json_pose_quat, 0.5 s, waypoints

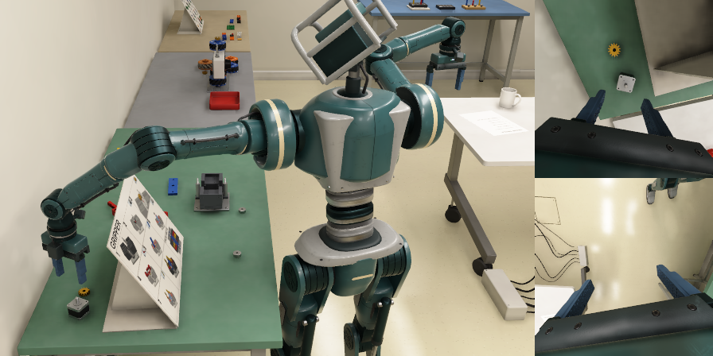R 390 -546 395, 0 0 -100, 0 100 0, 110. L 71 743 129, 0 0 -100, -70 -71 0, 63. Base. Camera -1226 674 1046, 83 -30 -46, -33 -94 1
{"right": {"position": [0.390, -0.546, 0.395], "rotation": [0.000, 0.000, -1.000, 0.000], "gripper": 0.110}, "left": {"position": [0.071, 0.743, 0.129], "rotation": [0.003, 0.925, -0.381, 0.000], "gripper": 0.063}, "base": [0.000, 0.000, 0.000]}

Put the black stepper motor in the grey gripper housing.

{"right": {"position": [0.390, -0.546, 0.396]}, "left": {"position": [0.069, 0.739, 0.034], "rotation": [-0.002, 0.925, -0.381, 0.001]}}
